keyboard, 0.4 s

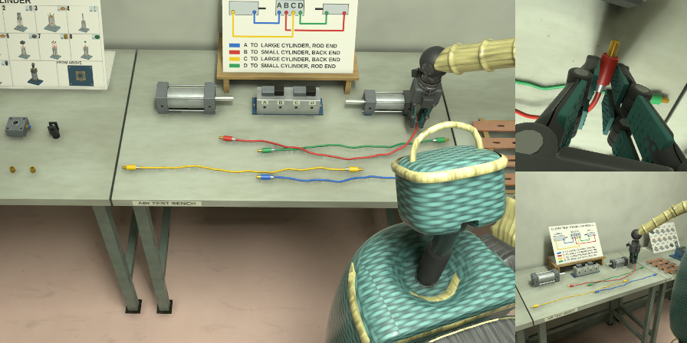R 506 1401 1300, -1 100 0, 100 1 -4, 15. Base. Camera 1476, 1 79 61, 100 -1 0

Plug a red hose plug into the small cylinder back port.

> d4 f20 w10 q2 x14
